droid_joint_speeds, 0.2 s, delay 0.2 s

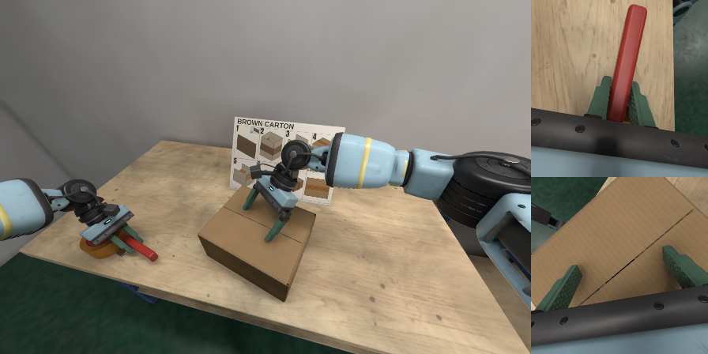R joints 114 20 -98 83 -56 65 -70, 478 22 920, -32 49 -81, 84 54 0, 109. L joints 116 62 -121 76 -50 70 -117, 466 412 806, -20 -46 -87, -91 42 -1, 24. Torso joints 416. Base. Head 0 41. Camera 191 0 1331, 75 0 -66, 0 -100 0

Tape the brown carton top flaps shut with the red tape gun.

[0.00, 0.01, 0.00, 0.01, 0.00, -0.01, 0.01, 0.00, 0.16, 0.09, 0.03, 0.13, -0.07, 0.11, 0.13, 1.00, 0.000, 0.000, 0.000, 0.00, 0.00, 0.00]
